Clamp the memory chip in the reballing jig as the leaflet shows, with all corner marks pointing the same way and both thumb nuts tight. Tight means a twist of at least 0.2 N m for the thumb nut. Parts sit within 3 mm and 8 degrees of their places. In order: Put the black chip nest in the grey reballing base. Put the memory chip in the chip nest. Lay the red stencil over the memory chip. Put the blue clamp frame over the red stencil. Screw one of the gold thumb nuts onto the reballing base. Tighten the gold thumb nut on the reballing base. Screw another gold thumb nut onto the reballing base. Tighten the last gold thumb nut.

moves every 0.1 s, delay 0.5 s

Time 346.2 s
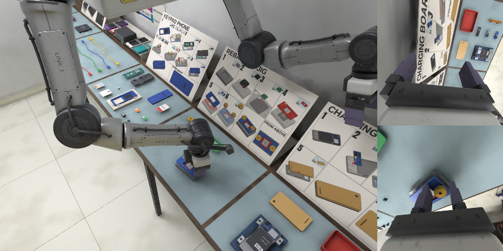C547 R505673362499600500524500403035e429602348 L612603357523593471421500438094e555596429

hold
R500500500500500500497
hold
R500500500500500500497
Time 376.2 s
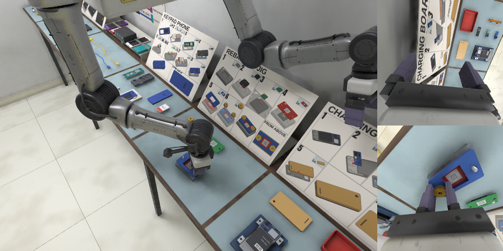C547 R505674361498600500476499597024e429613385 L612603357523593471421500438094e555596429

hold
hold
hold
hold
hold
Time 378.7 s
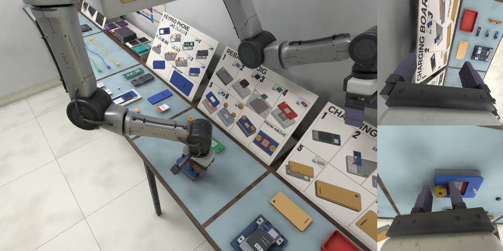C547 R505674362498600499411499546038e426610370 L612603357523593471421500438094e555596429

R500499500501467500500
R500500500500467500500
R501500500500468500500
R500500500500468501500
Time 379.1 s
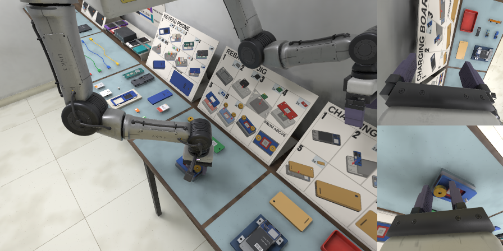C547 R505674362499600498400499496038e426608363 L612603357523593471421500438094e555596429

R500500499501467500500
R500500500501467500500
R500500500500468500500
R501500500500468500500
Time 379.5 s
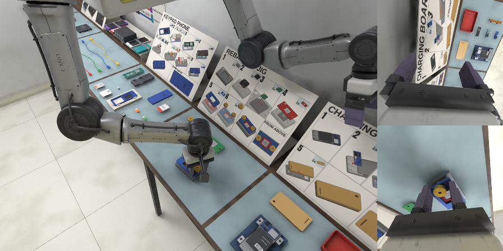C547 R505674362500600498410499456038e427606357 L612603357523593471421500438094e555596429

R500500500501467500500
R500500499500467500500
R500500500500468500500
R500500500500468500500
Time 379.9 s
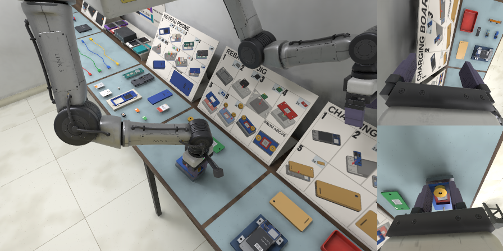C547 R505673362500600499444499417038e428603351 L612603357523593471421500438094e555596429

R500500500501468501500
R500500500500472501500
R500499500500484500500
hold
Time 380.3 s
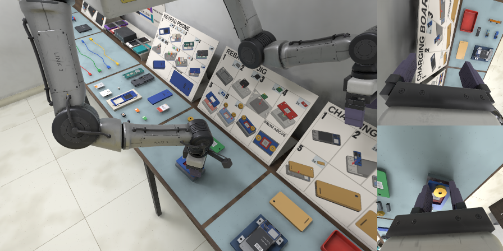C547 R505674362501600499487499401038e430600345 L612603357523593471421500438094e555596429

hold
R500501501
hold
hold
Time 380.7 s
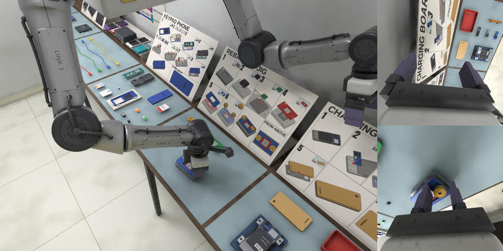C547 R505673362500600499524499403038e432597341 L612603357523593471421500438094e555596429

hold
R501499500500500500497
hold
hold
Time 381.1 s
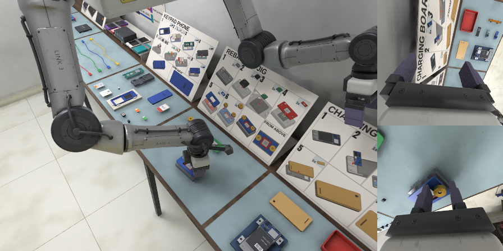C547 R505674362500600499524499403038e432597341 L612603357523593471421500438094e555596429

hold
hold
R500501500500500500497
hold
R499500500500500500497
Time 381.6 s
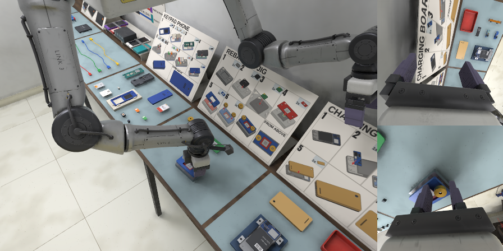C547 R505673362500600499524499403036e432597341 L612603357523593471421500438094e555596429

hold
R500500500500500500497
hold
R500500501500500500497
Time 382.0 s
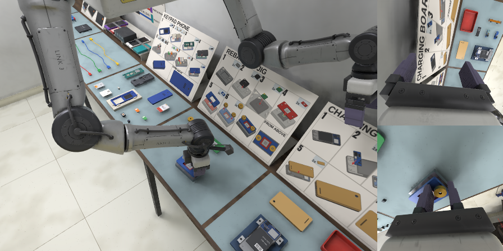C547 R505674362500600499524499403029e432597341 L612603357523593471421500438094e555596429

R500500500
R500500500500500500497
hold
hold
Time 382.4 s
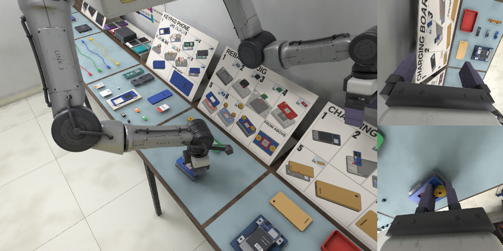C547 R505674362500600499524499403026e432597341 L612603357523593471421500438094e555596429

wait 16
R500500500500506500500
R500500500500521500500
R500500500500535500500
R500500500500542500500
R499500500500543500500
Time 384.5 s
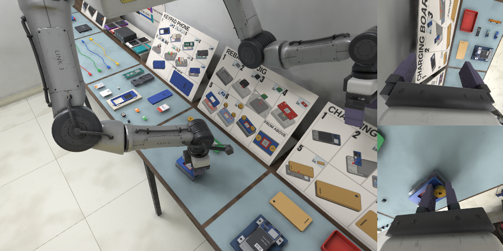C547 R505674362500600499524499403024e432597341 L612603357523593471421500438094e555596429

R499500500500542500500
R499500500500542500500
R500500500500542500500
R500500499499542500500
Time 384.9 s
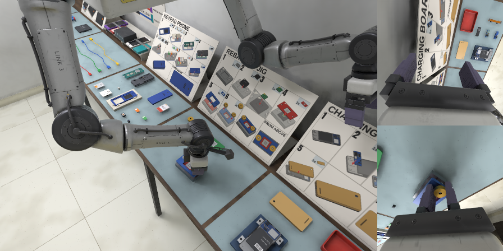C547 R505674362500600499491499400024e430600346 L612603357523593471421500438094e555596429

R500500499499542500500
R500500500500542500500
R499500499500542500500
R499499499500542500500
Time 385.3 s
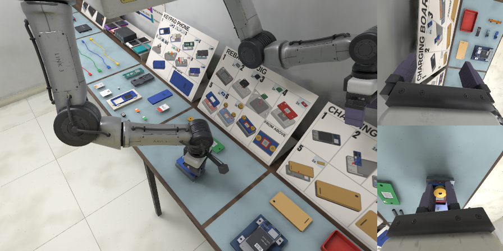C547 R505674362500600499430499428024e427605355 L612603357523593471421500438094e555596429

R499499499499542500500
R500499500499542500500
R500500500499542500500
R500500500500542500500
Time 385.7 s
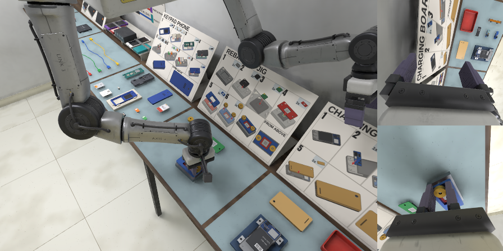C547 R505674361499600499404499473024e426609365 L612603357523593471421500438094e555596429

R500500500500542500500
R500500500500542500500
R500500500499542500500
R500500500500493500500
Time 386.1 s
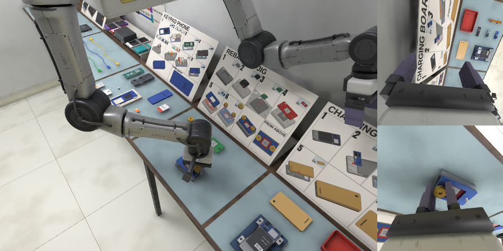C547 R505674361498600499408499539024e427612376 L612603357523593471421500438094e555596429

hold
hold
hold
hold
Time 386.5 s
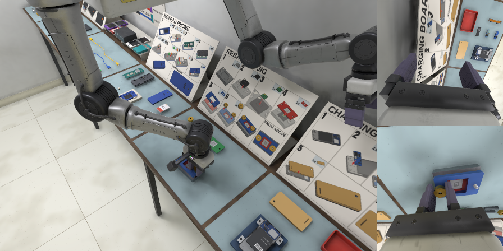C547 R505674361498600500446499584025e429613387 L612603357523593471421500438094e555596429

R500500500500500500514
hold
hold
hold
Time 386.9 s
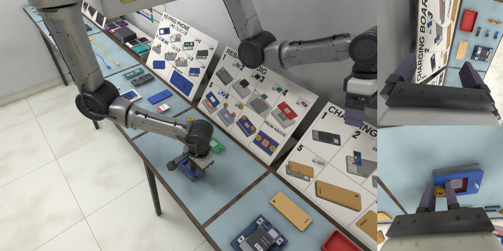C547 R505674361498600500430499571024e429613384 L612603357523593471421500438094e555596429

hold
hold
hold
hold
hold
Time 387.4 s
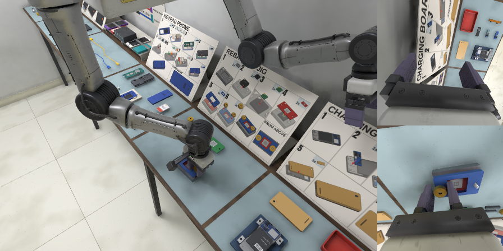C547 R505674361498600500430499571038e429613384 L612603357523593471421500438094e555596429

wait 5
R500500500500493500500
R500500500500481500500
R500500500500471500500
R500500500500468500500
R500500500501467500500
R500500500501467500500
R500500500500468500500
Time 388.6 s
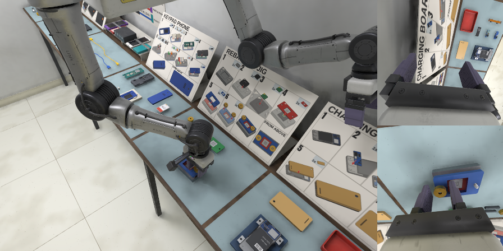C547 R505674361498600500425499567038e428613383 L612603358523593471421500438094e555596429

R500500500500468500500
R500500500501468500500
R500500499501474500500
R500500500500487500500
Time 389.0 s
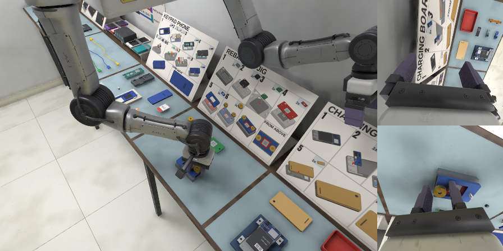C547 R505674361498600499404499527038e426611375 L612603357523593471421500438094e555596429

hold
R500500502500500500500
hold
hold
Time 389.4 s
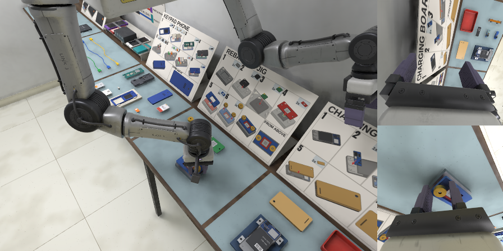C547 R505674361499600499402499478038e426610368 L612603357523593471421500438094e555596429

R501500500
hold
hold
hold
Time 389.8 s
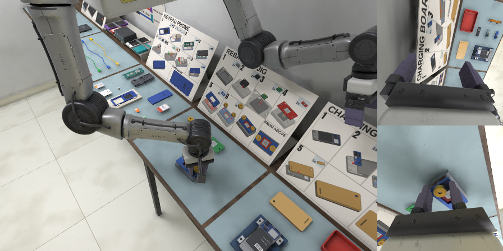C547 R505674362499600499403499475038e426610368 L612603357523593471421500438094e555596429

R500500500500500500497
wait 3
R500500500500500500497
hold
R500500500500500500497
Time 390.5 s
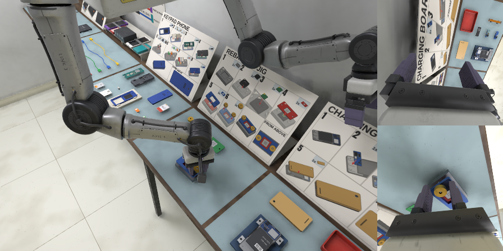C547 R505674362499600499403499475038e426610368 L612603357523593471421500438094e555596429

hold
R499500500500500500497
hold
R500500500500500500497
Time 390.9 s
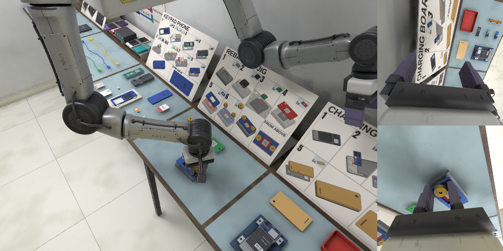C547 R505674362499600499403499475032e426610368 L612603357523593471421500438094e555596429

hold
R501500500500500500497
hold
hold
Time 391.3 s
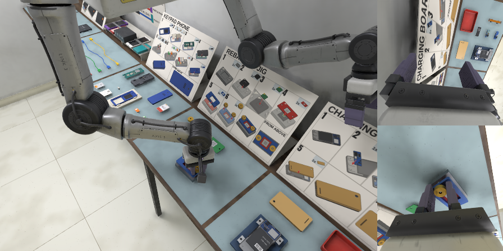C547 R505674362499600499403499475026e426610368 L612603357523593471421500438094e555596429

hold
hold
R500500500
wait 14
R500500500500503500500
R500500500500507500500
R500500500500510500500
R500500500500497500500
hold
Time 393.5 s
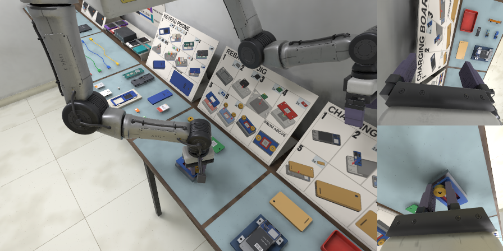C547 R505674362499600499403499475024e426610368 L612603357523593471421500438094e555596429

hold
hold
hold
R500500500500500500514
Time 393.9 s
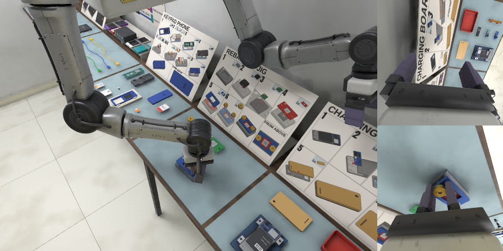C547 R505674362499600499402499481024e426610369 L612603357523593471421500438094e555596429

hold
hold
hold
hold
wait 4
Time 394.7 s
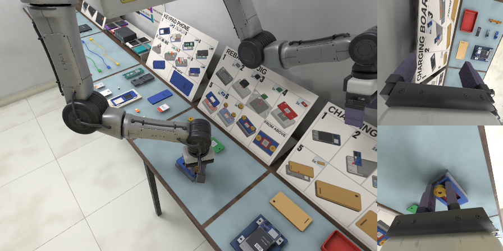C547 R505674362499600499403499476031e426610368 L612603357523593471421500438094e555596429

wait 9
R500500499501500499494
hold
hold
hold
R500500500500500500494
hold
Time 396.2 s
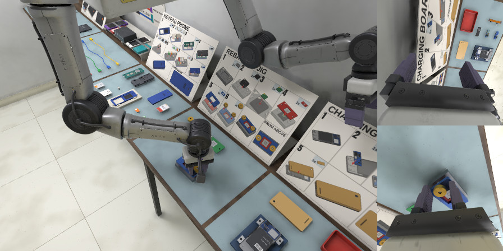C547 R505674362499600499403499476038e425610368 L612603357523593471421500438094e555596429

R500500500500500500494
hold
hold
hold
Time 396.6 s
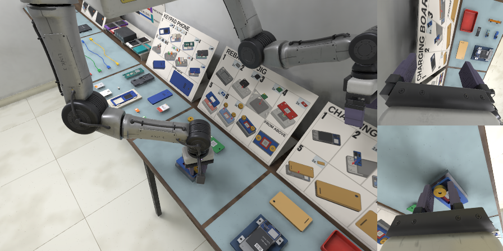C547 R505674361500600500403500476028e425610368 L612603357523593471421500438094e555596429

R500500500500500500494
hold
hold
hold
R500501500
R500504500
R500507500
R500508500
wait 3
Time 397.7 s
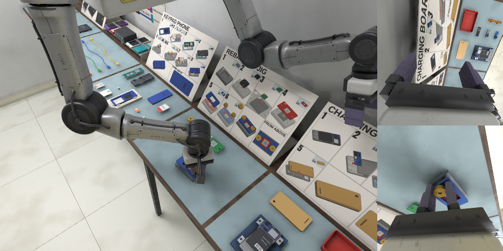C547 R505674361500600500403500476024e425610368 L612603357523593471421500438094e555596429

R500505500500501500500
R500506500500502500500
R500506500500503500500
hold
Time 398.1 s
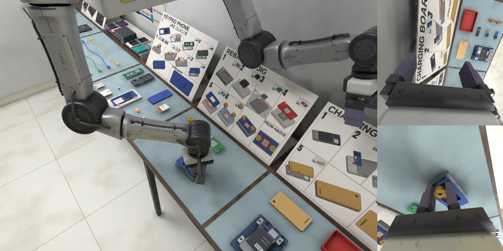C547 R505674361500600500403500476024e426610368 L611603357523593471421500438094e555596429

R500506501500502500500
R500506501500502500500
R500507501500503500500
hold
R500506501500503500500
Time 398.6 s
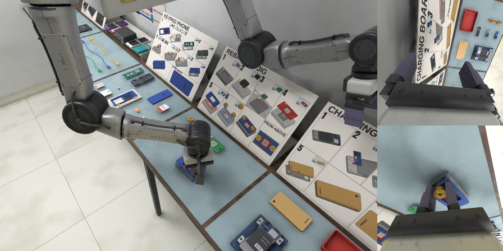C547 R505674361500600500402500479024e426610369 L612603357523593471421500438094e555596429

R501500501500500500500
hold
hold
hold
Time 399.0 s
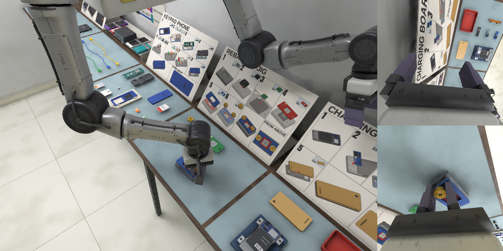C547 R505675361500600500402500481024e426610369 L612603357523593471421500438094e555596429

hold
R500500500500500500515
R500500500500500500509
hold
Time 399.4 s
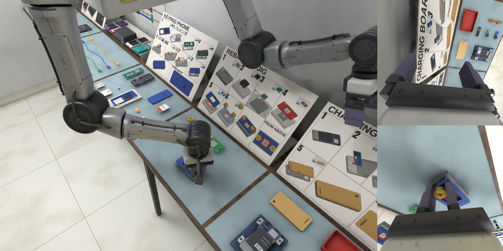C547 R505675361500600500402500481024e426610369 L612603357523593471421500438094e555596429

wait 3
R500499500
R500498500
R500497500
hold
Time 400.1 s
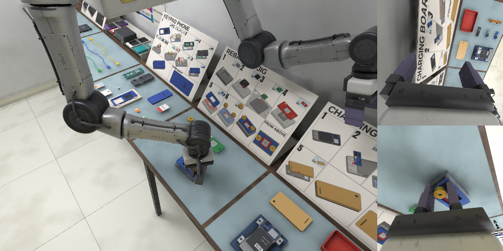C547 R505675361500600500402500481033e426610369 L612603357523593471421500438094e555596429

R500499500
R500500500500500500467
hold
hold
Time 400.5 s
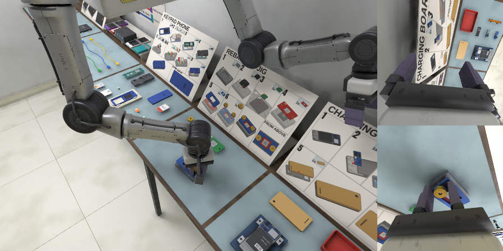C547 R505674361500600500402500481033e425610369 L612603357523593471421500438094e555596429

hold
hold
hold
hold
hold
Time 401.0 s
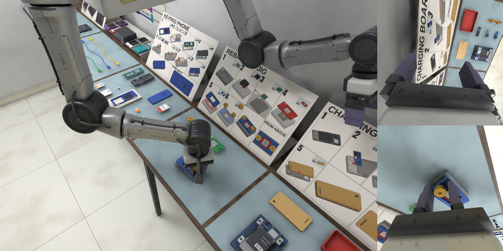C547 R505674361500600500402500481025e425610369 L612603357523593471421500438094e555596429

hold
hold
hold
R500501500
hold
R500502500
hold
R500503500
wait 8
R500503500500501500500
R500503500500502500500
hold
R500503500500502500500
R500503500500502500500
R500503500500502500500
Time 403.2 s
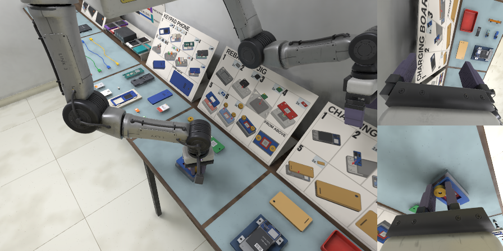C547 R505674361500600500402500481024e426610369 L612603357523593471421500438094e555596429

R500503500500502500500
R500503500500503500500
hold
R500503500500502500500
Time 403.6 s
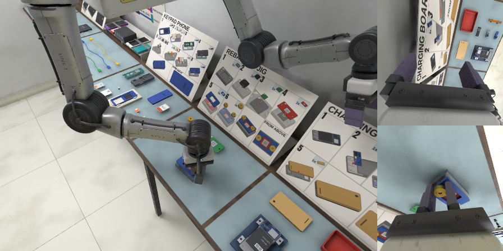C547 R505674361500600500401500483024e426610369 L612603357523593471421500438094e555596429

R500503500500502500500
R500503500500503500500
hold
R500504500500502500500
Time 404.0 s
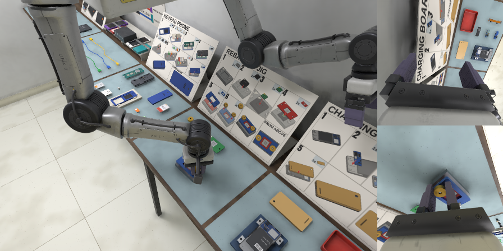C547 R505674361500600500401500486024e426610370 L612603357523593471421500438094e555596429

R500504500500502500500
R500504500500503500500
hold
R500504500500502500500
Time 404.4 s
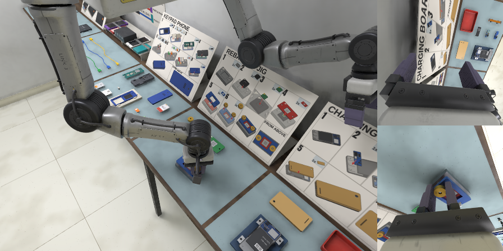C547 R505674361500600500401500488024e426610370 L612603357523593471421500438094e555596429

R500504500500502500500
hold
hold
hold
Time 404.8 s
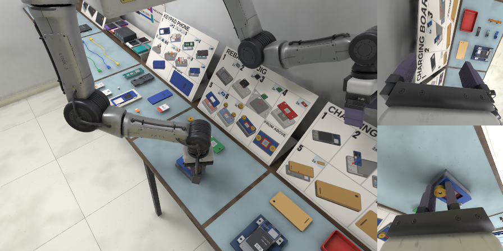C547 R505674361500600500400500491024e426611371 L612603357523593471421500438094e555596429

hold
hold
hold
hold
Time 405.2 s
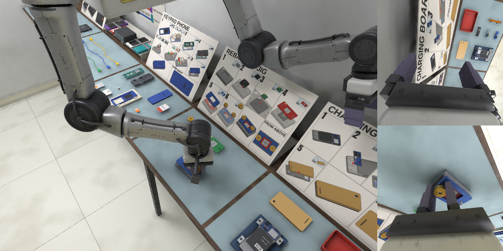C547 R505674361500600500400500492024e426611371 L612603357523593471421500438094e555596429

R500504500500502500500
R500504500500503500500
R500504500500504500500
R500504500500504500500
R500504500500504500500
R500504500500503500500
R500504500500503500500
hold
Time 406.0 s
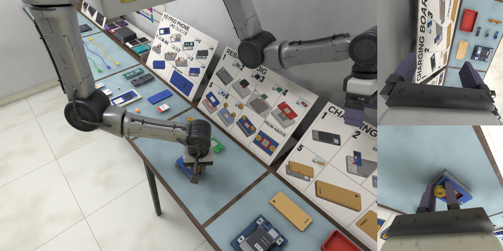C547 R505674361500600500400500496024e426611372 L612603357523593471421500438094e555596429

R500504500500502500500
R500504500500502500500
hold
R500504500500502500500
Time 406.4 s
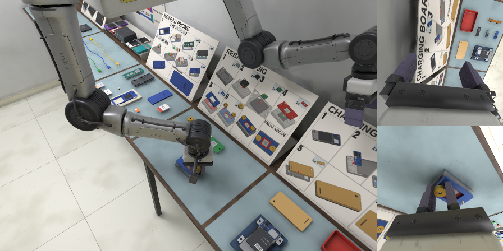C547 R505674361500600500400500498024e426611372 L612603357523593471421500438094e555596429

hold
R500504500500502500500
hold
R500504500500502500500
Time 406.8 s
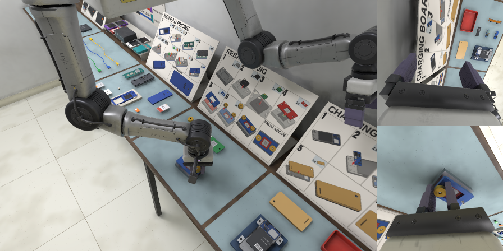C547 R505674361500600500400500500024e426611373 L612603357523593471421500438094e555596429

hold
R500504500500502500500
R500504500500502500500
R500504500500502500500
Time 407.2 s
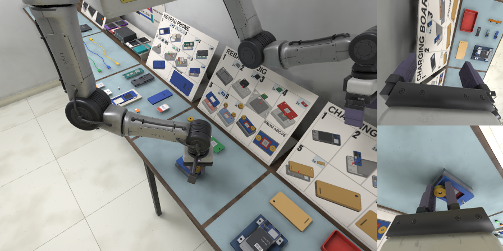C547 R505674361500600500400500501024e426611373 L612603357523593471421500438094e555596429

R500504500500502500500
R500504500500502500500
R500504500500502500500
R500504500500502500500
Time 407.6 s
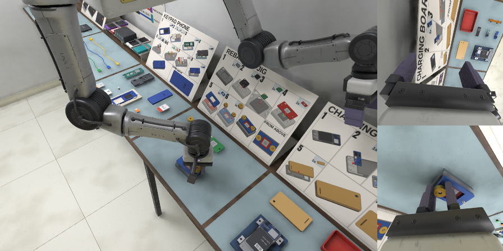C547 R505674361500600500400500503024e426611373 L612603357523593471421500438094e555596429

R500504500500502500500
R500504500500502500500
R500504500500503500500
hold
